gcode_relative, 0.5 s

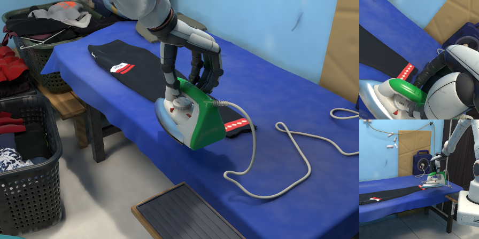R 410 -533 197, -1 0 -100, 74 -68 0, 25, tips 23 43 176, 30 89 179, 6 89 178, -17 88 172, -40 84 155. Camera -469 -663 691, 82 14 -55, 16 -99 0

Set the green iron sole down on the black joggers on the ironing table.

G91 G1 X91.8 Y29.7 Z-5.4 A0.2 B-0.1 C0.5 S9.8
M100 (thumb) -1.7 -0.1 -0.9
